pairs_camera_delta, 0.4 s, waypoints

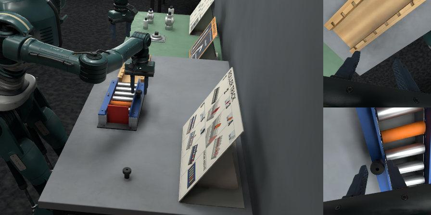R -88 -67 1697, -6 87 48, -99 -9 5, 38. L -192 -340 2038, -5 87 48, -81 24 -53, 66. Base. Camera 858, 5 -87 -49

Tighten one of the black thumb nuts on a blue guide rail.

R: position x=-1 y=+0 z=+0 rotation rx=+0.0 ry=+0.6 rz=+0.5 grip=-4 | L: position x=+0 y=+0 z=+0 rotation rx=+0.2 ry=+0.3 rz=-0.7 | base forward=+0 left=+0 turn_left=+0.0
